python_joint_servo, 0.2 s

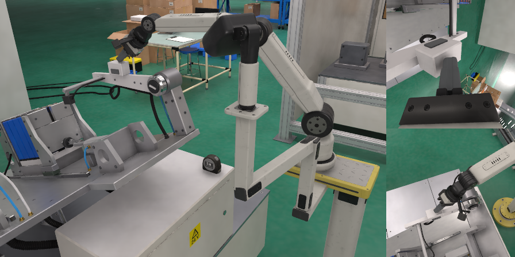R joints -13 33 60 -4 39 -85, 775 146 817, 73 13 -67, 66 11 75, 0. Camera -150 1005 1122, 53 -73 -43, -82 -57 -3
arm.servo_j([-0.227, 0.577, 1.040, -0.065, 0.686, -1.484])
arm.gripper.move(0.000)

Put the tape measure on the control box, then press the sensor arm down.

arm.servo_j([-0.223, 0.611, 1.051, -0.066, 0.645, -1.484])
